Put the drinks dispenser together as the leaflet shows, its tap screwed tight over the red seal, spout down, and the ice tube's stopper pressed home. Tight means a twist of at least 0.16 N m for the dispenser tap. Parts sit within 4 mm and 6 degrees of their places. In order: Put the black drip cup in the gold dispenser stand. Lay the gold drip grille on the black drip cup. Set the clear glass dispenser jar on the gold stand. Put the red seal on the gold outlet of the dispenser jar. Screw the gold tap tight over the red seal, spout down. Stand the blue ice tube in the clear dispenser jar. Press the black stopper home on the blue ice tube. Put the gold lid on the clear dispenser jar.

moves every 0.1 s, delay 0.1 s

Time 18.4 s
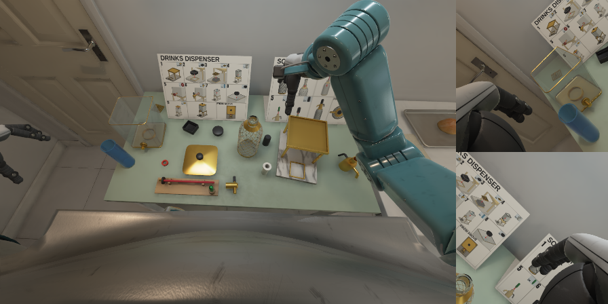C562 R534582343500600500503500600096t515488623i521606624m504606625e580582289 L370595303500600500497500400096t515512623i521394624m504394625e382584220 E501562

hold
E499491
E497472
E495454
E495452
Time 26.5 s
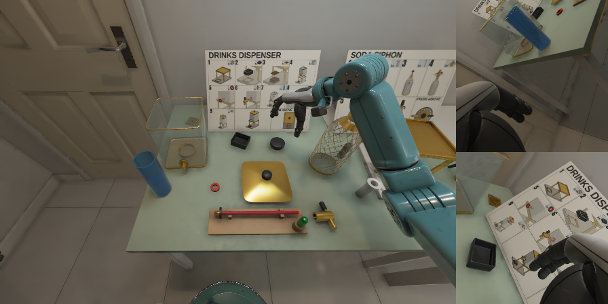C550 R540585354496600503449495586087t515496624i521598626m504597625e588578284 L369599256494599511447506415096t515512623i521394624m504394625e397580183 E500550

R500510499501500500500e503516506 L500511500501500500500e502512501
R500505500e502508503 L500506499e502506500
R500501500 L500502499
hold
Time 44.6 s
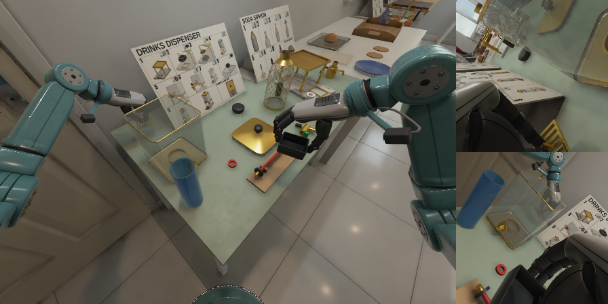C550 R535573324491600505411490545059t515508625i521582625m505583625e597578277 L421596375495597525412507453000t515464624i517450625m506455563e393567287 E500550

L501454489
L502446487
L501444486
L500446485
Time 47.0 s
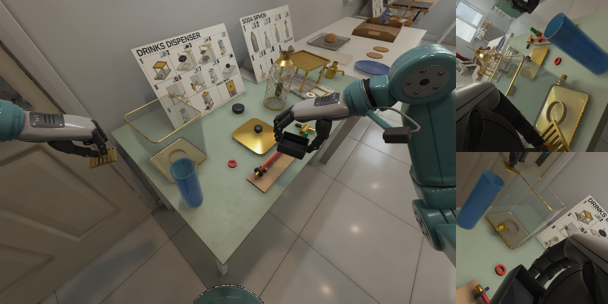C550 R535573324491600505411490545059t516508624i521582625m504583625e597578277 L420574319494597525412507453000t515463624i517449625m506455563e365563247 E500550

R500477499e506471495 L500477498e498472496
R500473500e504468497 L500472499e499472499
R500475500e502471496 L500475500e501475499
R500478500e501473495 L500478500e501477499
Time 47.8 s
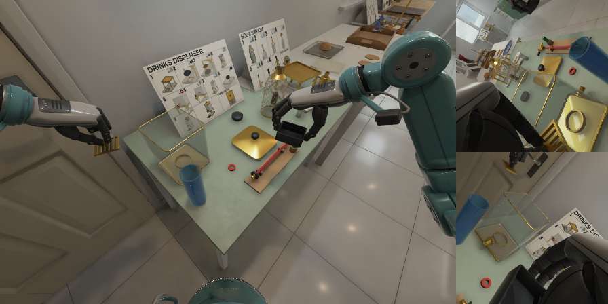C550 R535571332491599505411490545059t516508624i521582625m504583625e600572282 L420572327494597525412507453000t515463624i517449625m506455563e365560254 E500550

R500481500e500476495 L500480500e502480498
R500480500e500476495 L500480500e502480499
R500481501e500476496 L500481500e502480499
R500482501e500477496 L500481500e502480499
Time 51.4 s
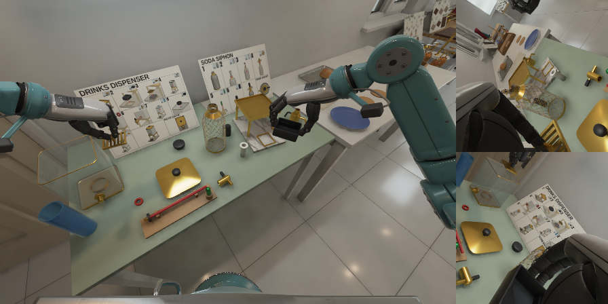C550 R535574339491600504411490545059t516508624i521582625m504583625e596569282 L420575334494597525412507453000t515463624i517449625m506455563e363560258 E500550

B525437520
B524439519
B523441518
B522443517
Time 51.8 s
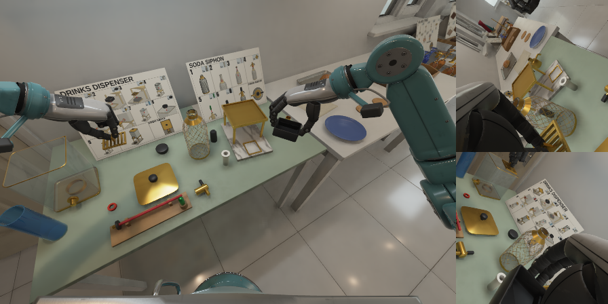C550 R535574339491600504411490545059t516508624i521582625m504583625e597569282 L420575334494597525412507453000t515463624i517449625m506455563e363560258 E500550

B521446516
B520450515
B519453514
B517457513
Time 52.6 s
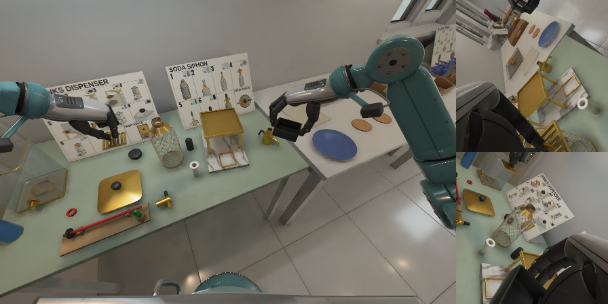C550 R535574339491600504411490545059t516508624i521582625m504583625e598569283 L420575334494597525412507453000t515463624i517449625m506455563e365560259 E500550

B508479506
B506484505
B504489504
B502494502
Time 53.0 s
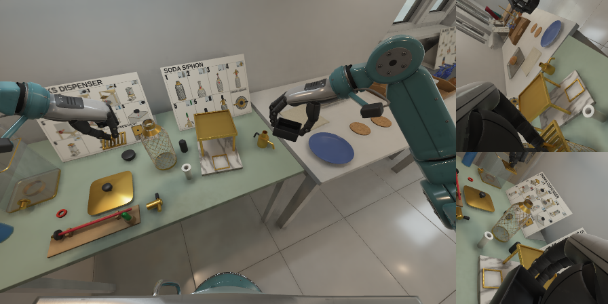C550 R535574339491600504411490545059t515508624i521582625m504583625e599569284 L420575334494597525412507453000t515463624i517449625m506455563e366560259 E500550

hold
hold
R491510501500505500500
R483522503501510501500
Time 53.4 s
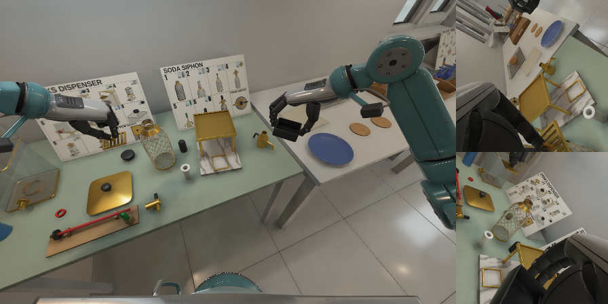C550 R535574339491600505412490546059t515508624i521582625m504583625e600569284 L420575334494597525412507453000t515463624i517449625m506455563e366560259 E500550

R475533504501514502500
R470538506501517502500
R466541507501519502500
R465543508502519502500
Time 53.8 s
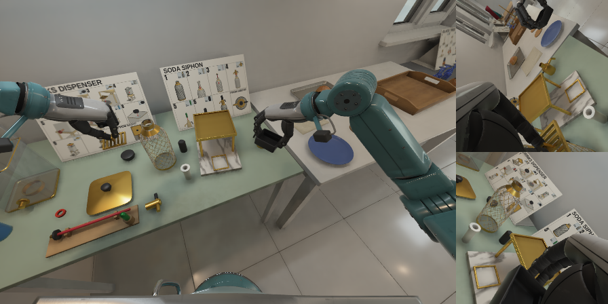C550 R524589342490599507424488564059t515508624i521582625m504583625e595577282 L420575334494597525412507453000t515463624i517449625m506455563e366560259 E500550

R466542508502519502500
R467541508502519502500
R466541507502520502500
R466542507502520502500
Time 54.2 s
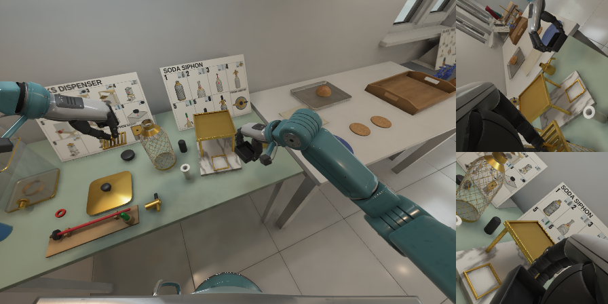C550 R509607345490599512446485583059t515508624i521582625m504583625e583588280 L420575334494597525412507453000t515463624i517449625m506455563e366560259 E500550

R466543508502519502500
R467544509501518501500
R470540511501516501500
R474534514502514501500
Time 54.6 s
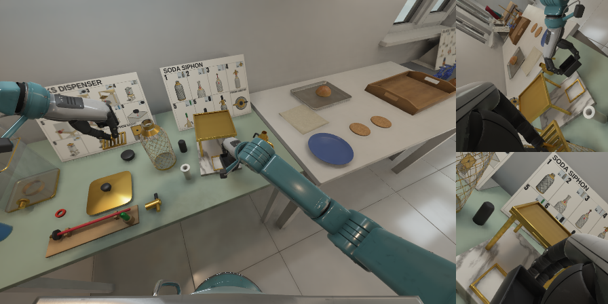C550 R495625349492598516471483594059t515508624i521582625m504583625e565598276 L420575334494597525412507453000t515463624i517449625m506455563e366560259 E500550

R482525519501509501500
R489517522501504500500
R494510521501502500500
R497506517
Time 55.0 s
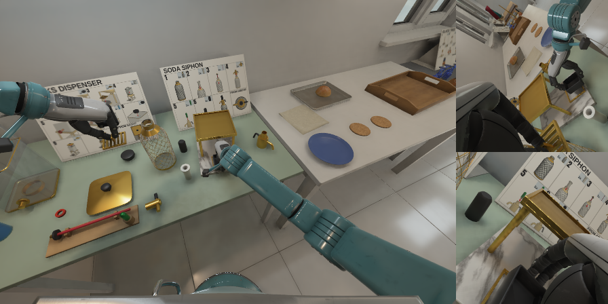C550 R488634358493598518481481596059t515508624i521582625m504583625e552598276 L420575334494597525412507453000t515463624i517449625m506455563e366560259 E500550

R499503510
hold
hold
hold
R499502503500499500500
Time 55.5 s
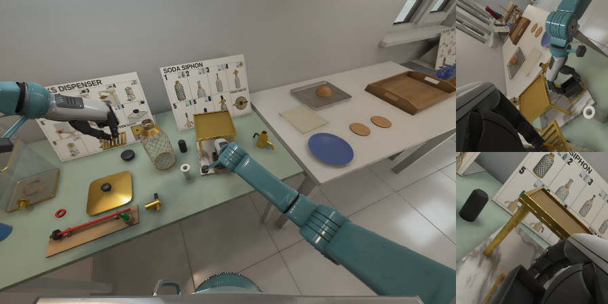C550 R488636361493598518482481596059t515508624i521582625m504583625e549597279 L420575334494597525412507453000t515463624i517449625m506455563e366560259 E500550

R498505507
R498505505
R499503502
R500502500
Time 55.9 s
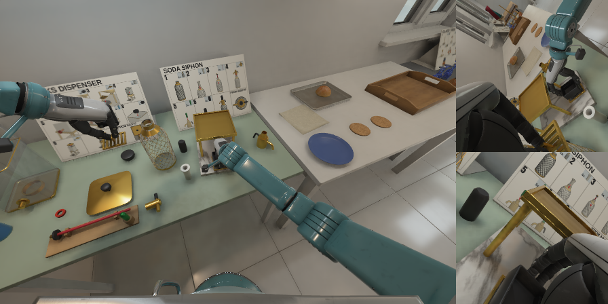C550 R487637363493598518481481596059t515508624i521582625m504583625e548596279 L420575334494597525412507453000t515463624i517449625m506455563e366560259 E500550

R501502500
R502502499
R504501498
R504500498
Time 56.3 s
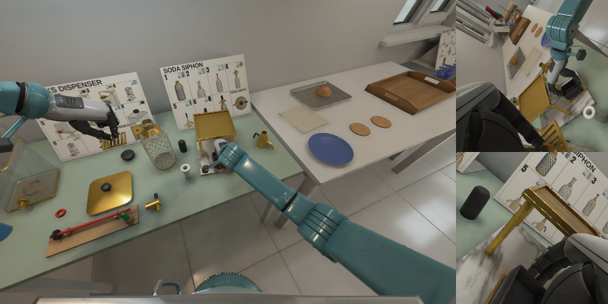C550 R487638363493598518481481596059t515508624i521582625m504583625e548596279 L420575334494597525412507453000t515463624i517449625m506455563e366560259 E500550

R503500498
R501502499498500498500
R500503500497500496500
R499503501497500494500e495492509
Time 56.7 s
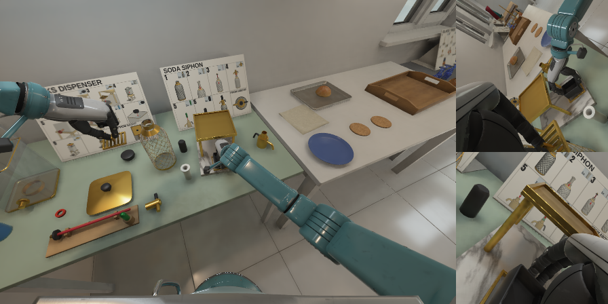C550 R488638362493598517481482596059t516509624i521583625m504583625e549596279 L420575334494597525412507453000t515463624i517449625m506455563e366560259 E500550

R498503501497500494500e495490511
R498503500496500494500e494490511
R498503500497500495500e494491510
R498503501498500497500e496492508
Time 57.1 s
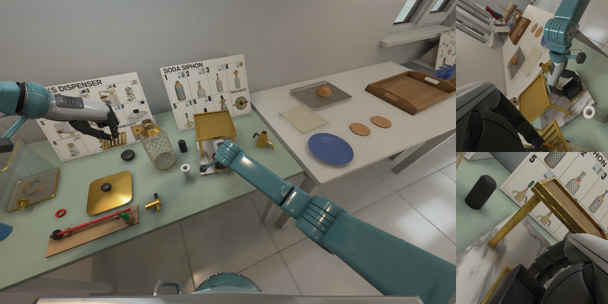C550 R488639363502599513480488597059t516509624i521583625m504583625e546593283 L420575334494597525412507453000t515463624i517449625m506455563e366560259 E500550

R498502501e498494506
hold
R499499501500500500500
hold
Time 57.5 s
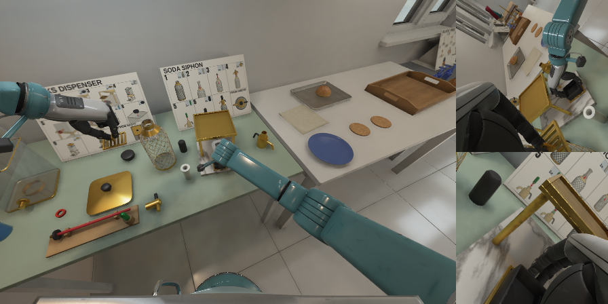C550 R487640363504599511479490597059t516509624i521583625m504583625e545590286 L420575334494597525412507453000t515463624i517449625m506455563e366560259 E500550

hold
R500500500t501512499i500492499m500495499
Rt500504500i500497500m500498500
Rt500499500i500501500m500501500
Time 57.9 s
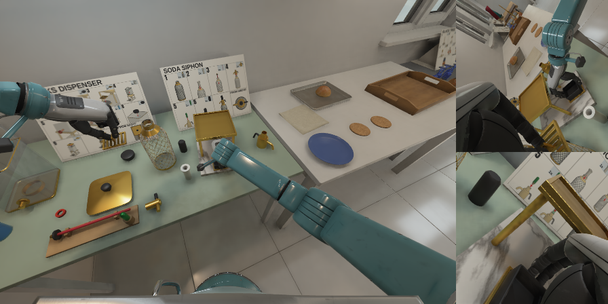C550 R487640363504599511479490597059t516508624i521582625m504583625e545590286 L420575334494597525412507453000t515463624i517449625m506455563e366560259 E500550

Rt500499500i500502500m500502500
Rt500499500i500502500m500502500
Rt500498500i500502500m500503500
Rt500495500i500506500m500505500
Rt500494500i500508500m500508500
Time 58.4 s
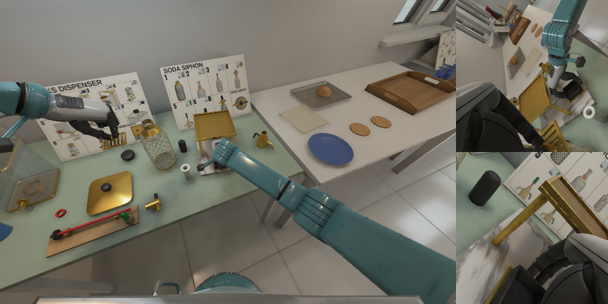C550 R487640363504599511479490597066t515505624i521586625m504586625e545590286 L420575334494597525412507453000t515463624i517449625m506455563e366560259 E500550

Rm500506500
hold
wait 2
R501498499
R501495498e506498503
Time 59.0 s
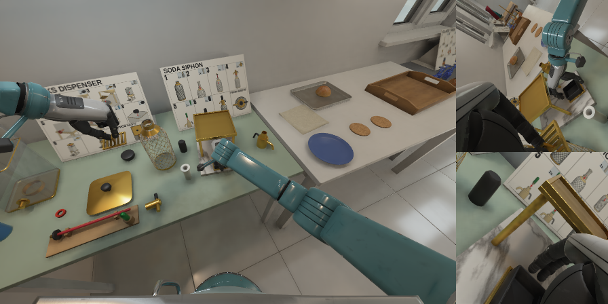C550 R487640363504599511479490597078t515500624i521593625m504593625e545590286 L420575334494597525412507453000t515463624i517449625m506455563e366560259 E500550

R501492496e509497505
R502491493e510499503
R504491486e513504498
R506489480 L502501501500499500500
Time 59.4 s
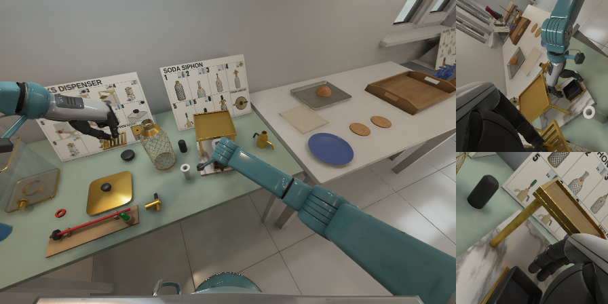C550 R488637361504599511479490597078t515500624i521593625m504593625e548589287 L420575334494597525412507453000t515463624i517449625m506455563e366560259 E500550

R506483477 L510505504501494500500
R506475478 L520510508502489501500
R511467482500499499500 L530517513502484501500
R516462486500497498500 L536521515503480501500
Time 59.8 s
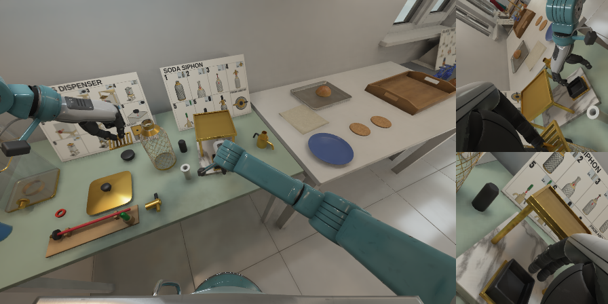C550 R490630352504599511479490597078t515500624i521593625m504593625e555592284 L424578336492596525416507446000t515463624i517449625m506455563e368562261 E500550

R522458490501495498500 L539523516504478501500
R527455494502494498500e528487509 L540524516505477501500
R530454496501493498500 L541525516504477501500
R531454497501493497500 L541524516504477501500
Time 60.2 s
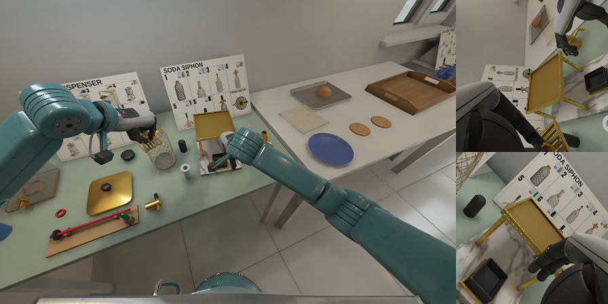C550 R499612347506599514473488596078t515500624i521593625m504593625e565590286 L440587342482595526437509423000t515463624i517449625m506455563e381574273 E500550

R530455497502493497500 L540524515504477501500
R530455496502493497500 L539524514504478501500
R531454496501493498500 L539524515504478501500
R531453497501493498500 L540524516504477502500
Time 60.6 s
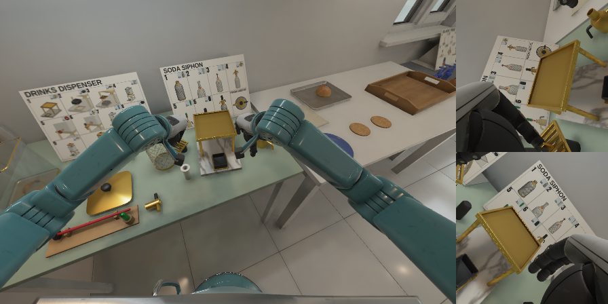C550 R512593345508598518463486592078t515500624i521593625m504593625e577583289 L457598348473594523465513407000t515463624i517449625m506455563e402585283 E500550

R531453498502494497500 L540524515504477502500
R531454497502494497500 L539524514504478501500
R532457494502492497500e525474502 L538525515504478501500
R535464492502491497500 L537527516503479501500e558489509
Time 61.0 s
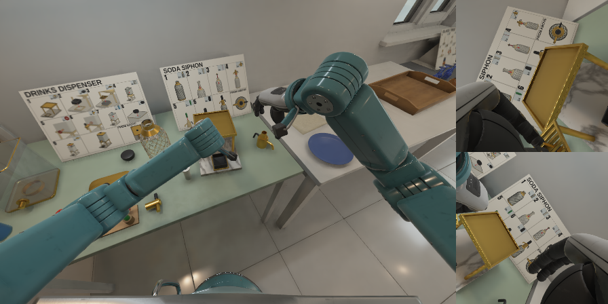C550 R525573344509597521453485587078t515500624i521593625m504593625e586573291 L473608355465592518498518402000t515463624i517449625m506455563e428589289 E500550

R541483492502490497500 L532528515503482501500e548482511
R545503491503490497500 L523529513502487501500e538481509
R541524490503491497500 L512530510501492501500e525486505
R533538490502492497500 L504528508e513492503
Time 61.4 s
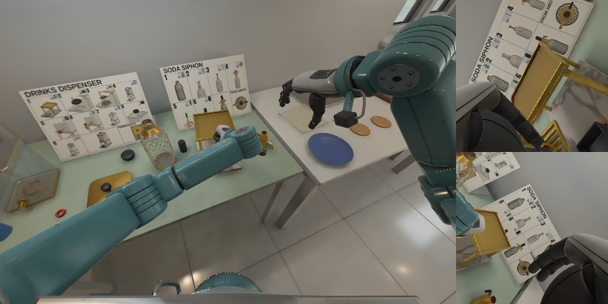C550 R542565340510596526440485579078t515500624i521593625m504593625e601568283 L487619361460591511523522405000t515463624i517449625m506455563e450583292 E500550

R529545491502492497500 L499523506e505496501
R528546492502493498500 L499516504500500499500e502498501
R528546493502494498500 L499509502e501499500
R527547494502493497500
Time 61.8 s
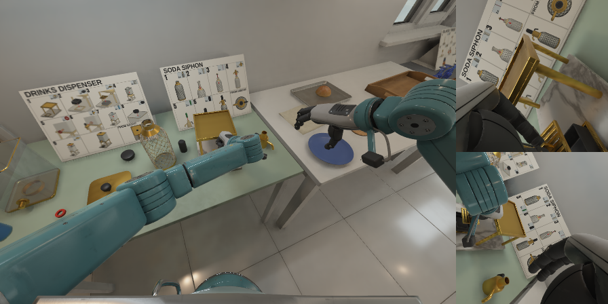C550 R556583336511594531431484571078t515500624i521593625m504593625e615572261 L488629363459591511526523406000t515463624i517449625m506455563e454580293 E500550

R526546494502493497500
R525544494502494498500 Lt500490496i501508497
R521537495501495498500
R516527495501496499500
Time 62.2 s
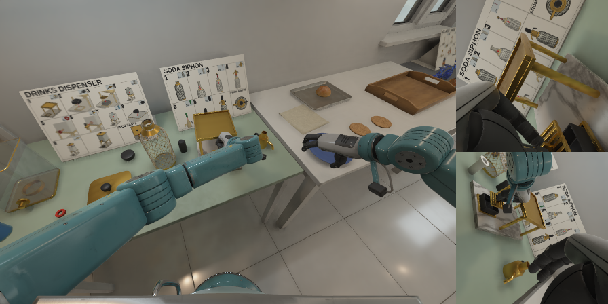C550 R567602334511593535424485563078t515500624i521593625m504593625e621570245 L487630364459591511526523406000t515463624i517449625m506455563e454580293 E500550

R508515497
R503505499
hold
hold
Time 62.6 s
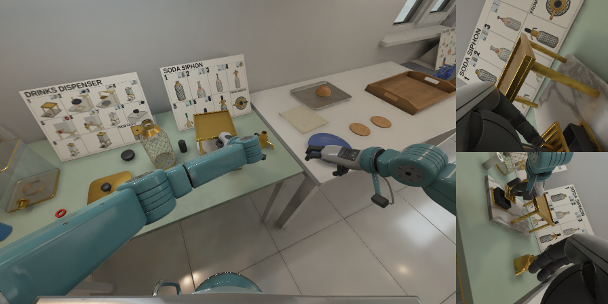C550 R571610333510593536421485560078t515500624i521593625m504593625e623568241 L487630364459591511526523406000t514463623i517449625m506455563e454580293 E500550

L500504499505498499500e498501500
L499507498508497499500t502491497e497502500
L498507498506498500500e498501500
L499506499e500499501
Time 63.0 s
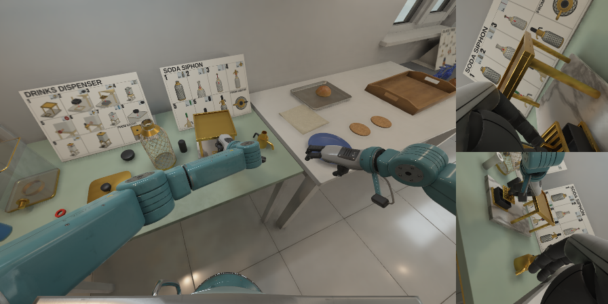C550 R571610332510593536421485560078t515500624i521593625m504593625e623568241 L487632363460590516529529409000t515463623i517449625m506455563e453580293 E500550

L500505500e501497501
L500504500e501497502
L501502499e501497502
L503501498e501497502
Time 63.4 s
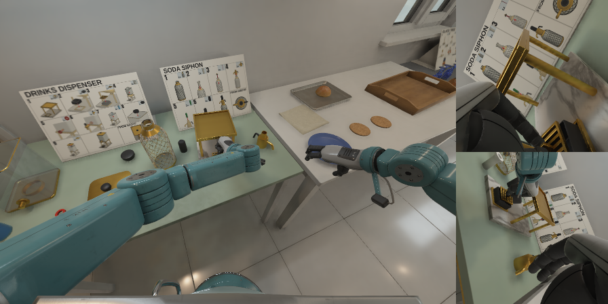C550 R571610333510593536421485560078t515500624i521593625m504593625e623568241 L487634363459590517529530409000t515463623i517449625m506455563e453580294 E500550

L504500498e502497502
L503501498499500499500e501497502
L501501499498500496500e496497503
L499502501497500494500e491497504
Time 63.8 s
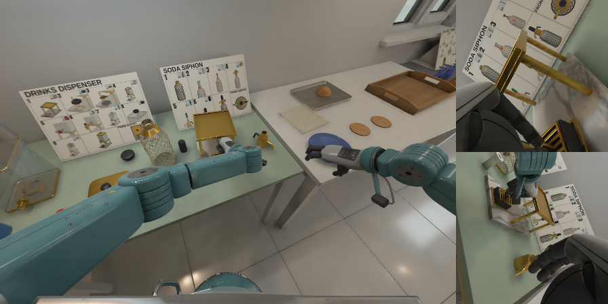C550 R571610333510593536421485560078t515500624i521593625m504593625e623568241 L488634362461591516529529409000t515463623i517449625m506455563e454579294 E500550

L498503502496500493500e488498505
L497504502496500492500e487498505
L497503502496500492500e487497505
L497502502496500493500e488496504
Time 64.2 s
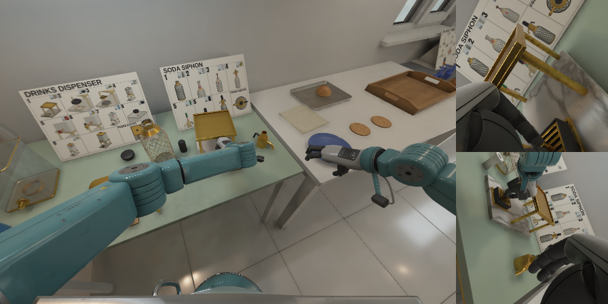C550 R571610332510593536421485560078t515500624i521593625m504593625e623568241 L488636363471595511532520407000t515463623i517449625m506455563e449578296 E500550

L499502501e493497504
L499502500499500498500e497497502
L500502500e499498501
L499502501
